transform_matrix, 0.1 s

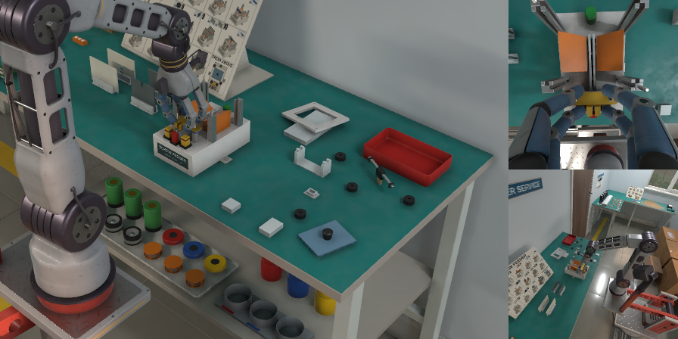R 692 32 112, 18 0 -98, -1 -100 0, 24, tips 18 -20 146, 18 20 147, -18 20 147, -18 -21 147. Base. Camera -389 -1053 1100, 62 51 -59, 64 -76 2
matrix: 0.984 -0.014 0.176 0.692 -0.013 -1.000 -0.005 0.032 0.176 0.003 -0.984 0.112; gripper: 0.024; thumb: 0.018 -0.020 0.146; index: 0.018 0.020 0.147; middle: -0.018 0.020 0.147; ring: -0.018 -0.021 0.147
base: 0.000 0.000 0.000

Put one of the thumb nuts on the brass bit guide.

matrix: 0.984 -0.014 0.176 0.691 -0.013 -1.000 -0.005 0.032 0.177 0.002 -0.984 0.123; gripper: 0.025; middle: -0.018 0.021 0.147; ring: -0.018 -0.020 0.147
